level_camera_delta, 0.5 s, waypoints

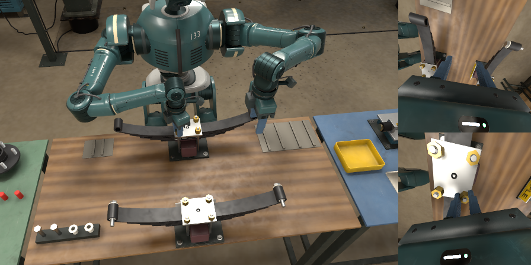R -70 861 718, 0 100 0, 51 0 -86, 18. L 182 692 616, 0 100 0, 14 0 -99, 57. Base. Camera 1004, 1 77 64, 100 -1 0

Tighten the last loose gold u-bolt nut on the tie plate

R499500499500514500512 L500500499500501501500 B499500500
